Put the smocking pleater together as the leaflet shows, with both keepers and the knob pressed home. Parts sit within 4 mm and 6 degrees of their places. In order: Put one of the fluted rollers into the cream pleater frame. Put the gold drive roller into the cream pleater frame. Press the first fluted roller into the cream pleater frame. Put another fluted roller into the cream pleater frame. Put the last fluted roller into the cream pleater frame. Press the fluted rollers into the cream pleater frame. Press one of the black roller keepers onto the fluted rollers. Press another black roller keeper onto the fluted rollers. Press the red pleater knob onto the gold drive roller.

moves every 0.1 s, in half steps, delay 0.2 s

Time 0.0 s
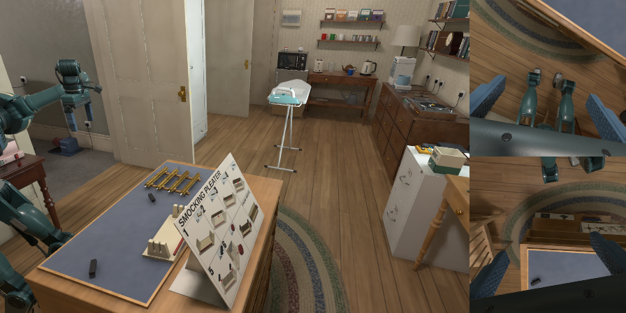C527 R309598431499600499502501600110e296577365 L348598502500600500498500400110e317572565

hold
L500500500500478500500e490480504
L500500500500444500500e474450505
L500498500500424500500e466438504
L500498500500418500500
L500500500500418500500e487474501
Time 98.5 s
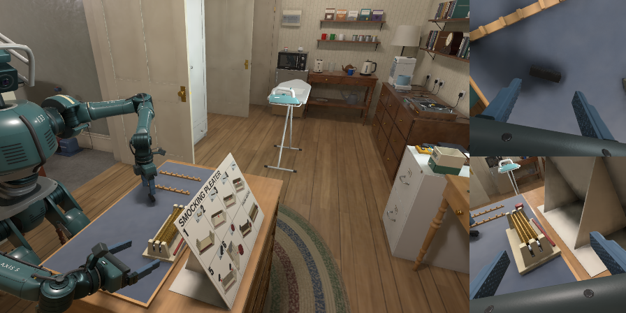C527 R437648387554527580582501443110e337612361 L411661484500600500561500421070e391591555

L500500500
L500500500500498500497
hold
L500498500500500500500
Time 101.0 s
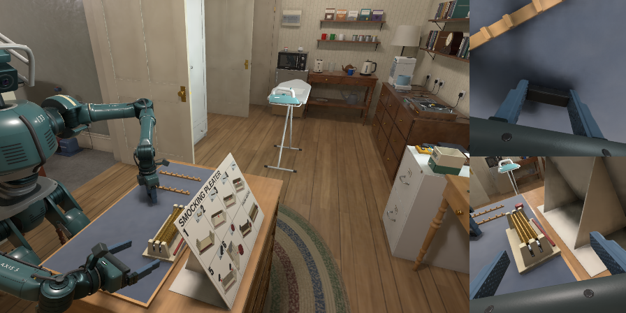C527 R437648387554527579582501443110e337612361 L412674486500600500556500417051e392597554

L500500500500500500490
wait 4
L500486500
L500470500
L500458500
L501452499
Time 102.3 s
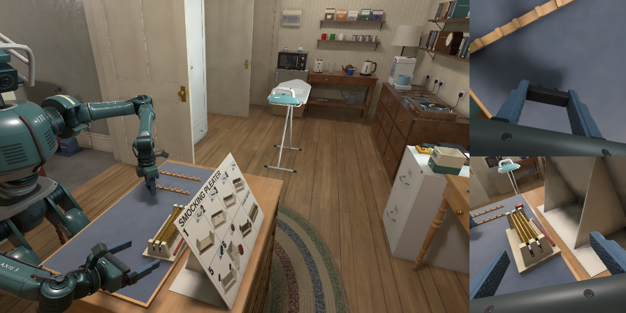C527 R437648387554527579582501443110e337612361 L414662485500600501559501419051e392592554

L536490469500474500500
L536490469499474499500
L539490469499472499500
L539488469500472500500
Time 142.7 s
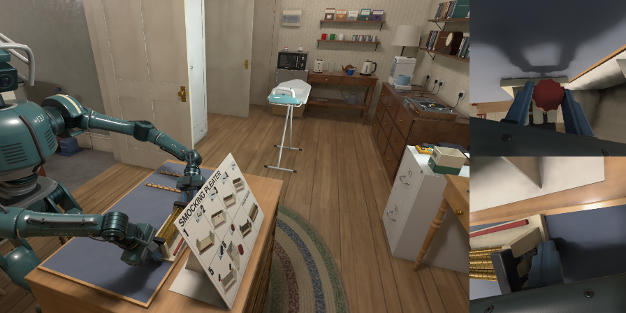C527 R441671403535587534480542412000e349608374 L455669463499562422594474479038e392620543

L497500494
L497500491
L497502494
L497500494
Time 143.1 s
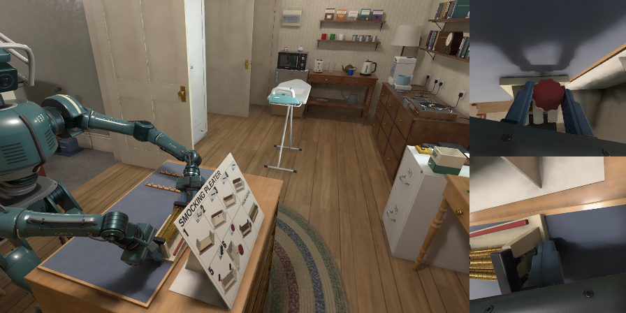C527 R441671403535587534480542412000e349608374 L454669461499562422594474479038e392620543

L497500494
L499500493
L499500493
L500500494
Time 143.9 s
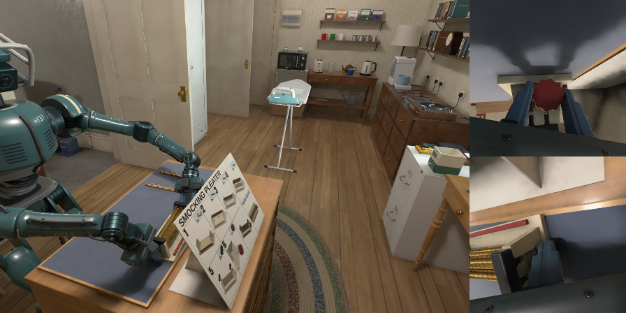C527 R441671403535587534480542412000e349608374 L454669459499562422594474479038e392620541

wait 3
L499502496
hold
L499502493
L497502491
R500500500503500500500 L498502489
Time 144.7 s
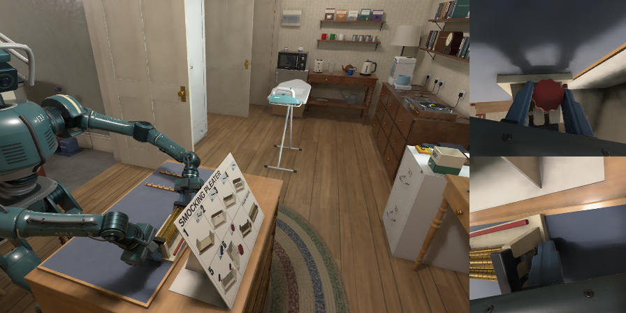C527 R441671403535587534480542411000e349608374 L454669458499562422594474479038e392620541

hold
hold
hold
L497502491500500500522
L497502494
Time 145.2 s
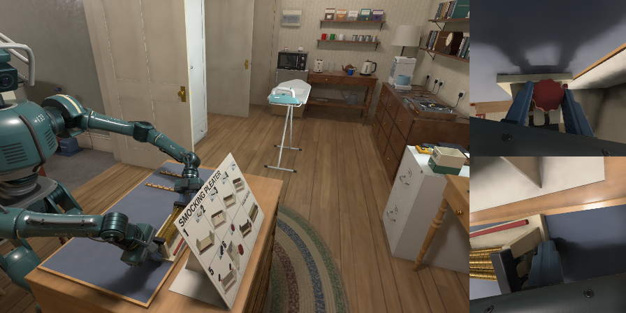C527 R441671403535587535480543412000e349609374 L454669458499562422594474479038e392620541

L499502496
R500500500 L501502501
hold
hold
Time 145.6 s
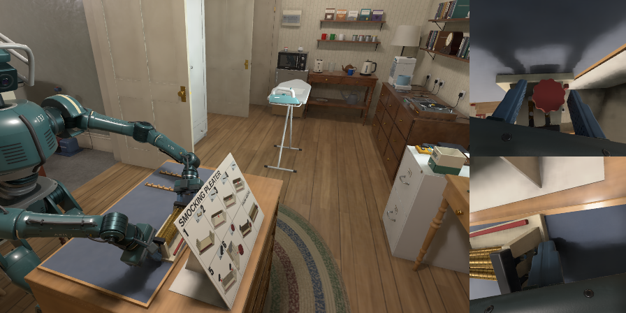C527 R441671403535587535480543412000e349609374 L453669457499562422594474479060e392620541

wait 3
R499494490 L500494508e501506513
R495486480500500500514 L501488518500500500505
R491476473500500500507 L502480528
R490468474500500500513 L502470531
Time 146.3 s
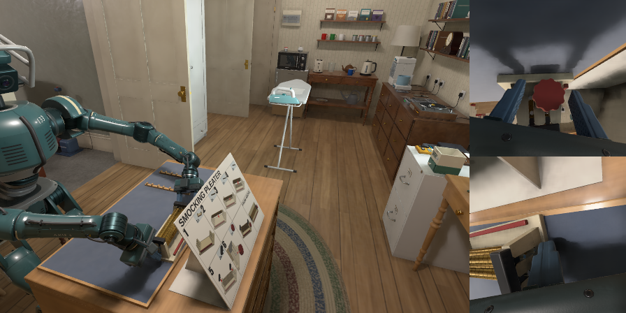C527 R440670401535587535480543412000e348609373 L453669459499562422594474479061e392621543

R487464477 L496470534
R484462482500500500518 L492470532
R482460484 L488470528
R482458487500500500512 L484468521500500500504
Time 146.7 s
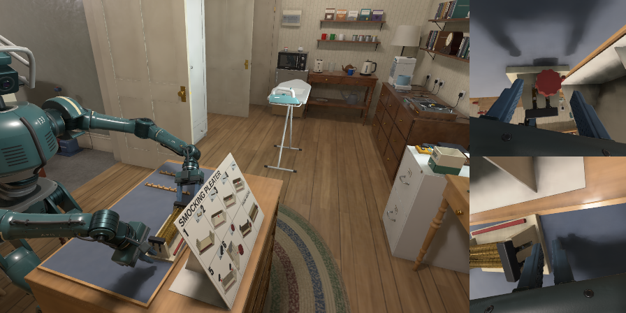C527 R437662396535587535480543412022e344605367 L453662466500562422594474479065e391617550

R479460489 L480466516
R476462492500498500516e481474477 L477468516500500500508
R472464493 L475468515
R470464495500500500519 L475468515499502501503
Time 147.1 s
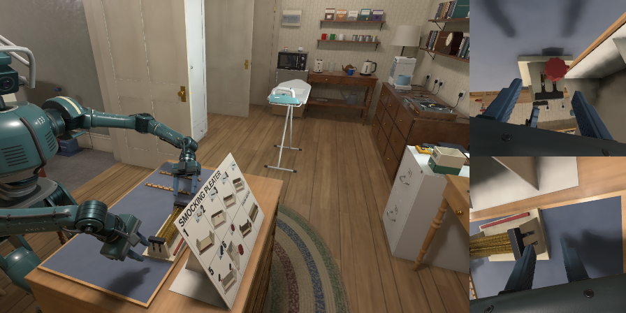C527 R433655394535587534480543412038e341602363 L449655470500562422594474479072e389615556

R469466496 L475468515
R469466496501500501518 L477466513500500500503
R468468497 L477466513
R469468499500500500510 L475468515
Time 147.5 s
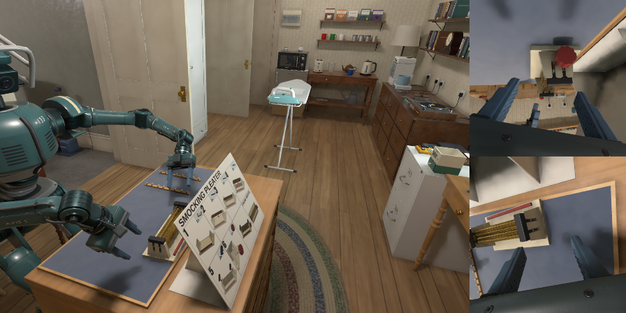C527 R426646393535587535480543412070e334597356 L443647474500562422594474479079e386611564

R476476501 L481476512
R483484499 L488484508
R493492498 L494492503
L497498500500500500504
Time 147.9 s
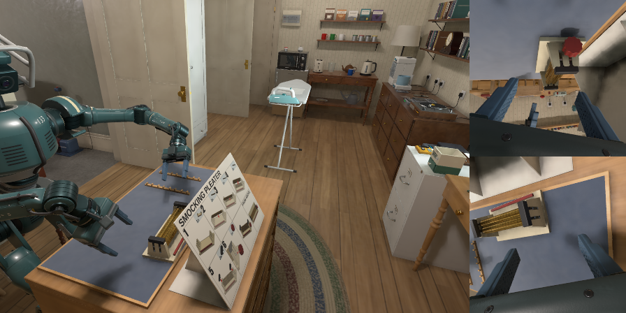C527 R420640393535587534480543412080e329594353 L439642476500562422594474479079e383608569

L500500500
hold
L500500500499500501497
hold
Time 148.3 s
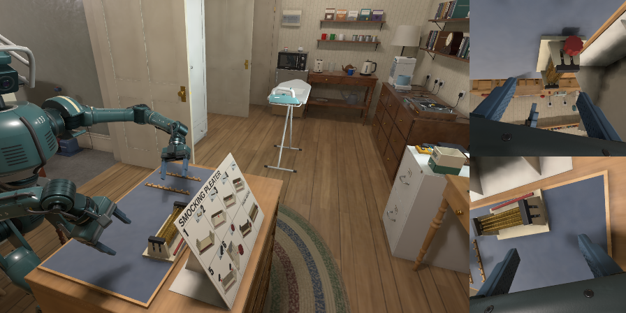C527 R420640393535587535480543412080e329594353 L439642476500562422594474479083e383608569

hold
hold
hold
hold
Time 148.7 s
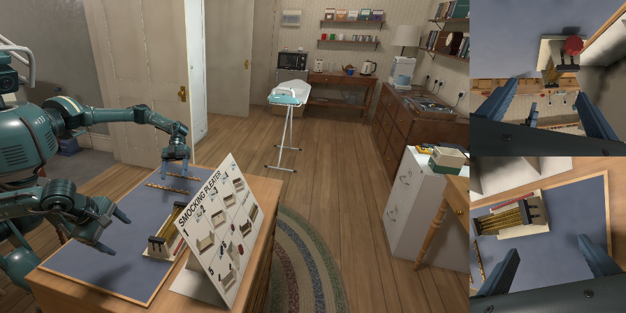C527 R420640393535587535480543412080e329594353 L439642476499562421594474479080e383608569

hold
hold
hold
hold
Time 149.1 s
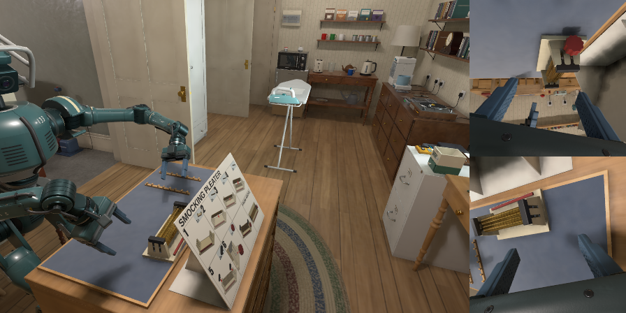C527 R420640393535587535480543412080e329594353 L439642476499562421594474479080e383608569

hold
hold
hold
hold
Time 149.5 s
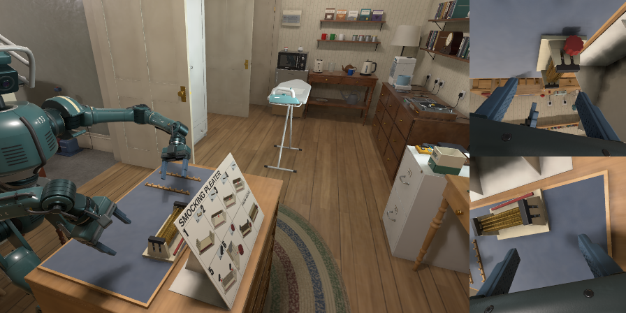C527 R420640393535587535480543412080e329594353 L439642476499562421594474479080e383608569

done
